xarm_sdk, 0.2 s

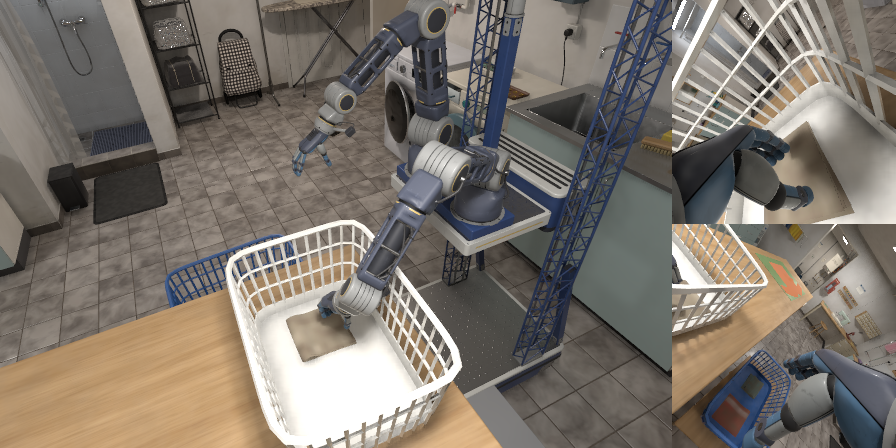R 636 -104 1176, 0 0 -100, 100 0 0, 81, tips 13 -10 103, 18 89 104, 3 90 105, -11 90 102. L 738 269 950, 0 0 -100, -26 96 0, 48, tips 13 -9 105, 18 -70 105, 3 -70 105, -10 -70 102. Camera 980 925 1825, -28 -73 -63, -91 41 -6
right.set_servo_cartesian([636.2, -103.8, 1175.7, -179.9, 0.0, 90.0])
right.set_gripper_position(850)
right.move_thumb(12.5, -10.3, 103.3)
right.move_index(17.8, 89.0, 104.3)
right.move_middle(3.3, 89.6, 105.3)
right.move_ring(-10.6, 89.9, 102.2)
left.set_servo_cartesian([738.3, 268.6, 950.2, 180.0, 0.0, -164.7])
left.set_gripper_position(510)
left.move_thumb(12.6, -8.9, 104.6)
left.move_index(17.7, -69.9, 105.1)
left.move_middle(3.4, -69.8, 105.3)
left.move_ring(-10.4, -70.4, 102.2)

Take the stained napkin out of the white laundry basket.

right.set_servo_cartesian([636.1, -103.8, 1175.8, -179.9, 0.0, 90.0])
left.set_servo_cartesian([739.4, 270.2, 931.2, 180.0, -0.1, -165.0])
left.set_gripper_position(514)
left.move_thumb(12.7, -9.2, 104.6)
left.move_index(17.6, -69.3, 105.5)
left.move_middle(3.5, -69.9, 105.3)
left.move_ring(-10.4, -70.2, 102.2)
